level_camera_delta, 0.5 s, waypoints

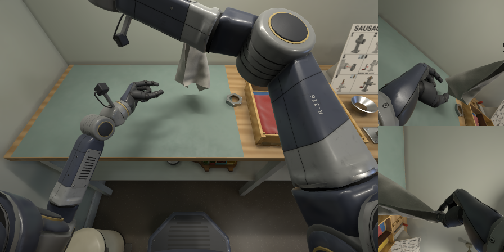R -6 190 521, 85 45 28, -31 -1 95, 0, tips 13 40 124, 16 53 125, 7 45 63, -11 43 56, -22 42 51. L -113 394 441, 90 15 40, 42 -8 -90, 20, tips 15 -23 124, 15 -71 125, 6 -43 74, -10 -40 66, -22 -39 60. Base. Head 0 55. Camera 1433, 0 82 57, 100 0 0

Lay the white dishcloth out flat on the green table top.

R502503508500505500500t506530485i507470483m500500500r500500500l500500500 L534492488488486477501t500500500i500500500m500500501r500500501l500500499 B500500500
